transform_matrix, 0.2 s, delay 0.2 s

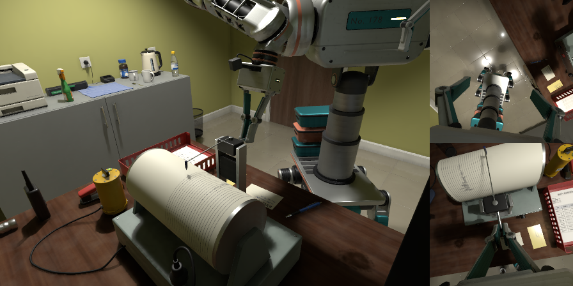R 505 -491 1023, 24 -24 -94, -71 -71 0, 8. L 419 -10 1202, 0 0 -100, 0 -100 0, 144. Camera 1108 -559 1317, -89 -3 -46, 0 100 -5
right matrix: 0.666 -0.706 0.240 0.505 -0.666 -0.708 -0.235 -0.491 0.336 -0.003 -0.942 1.023; gripper: 0.008
left matrix: 1.000 0.003 -0.001 0.419 0.003 -1.000 -0.002 -0.010 -0.001 0.002 -1.000 1.202; gripper: 0.144

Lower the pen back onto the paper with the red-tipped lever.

right matrix: 0.664 -0.708 0.243 0.505 -0.666 -0.707 -0.238 -0.491 0.340 -0.004 -0.941 1.032; gripper: 0.005
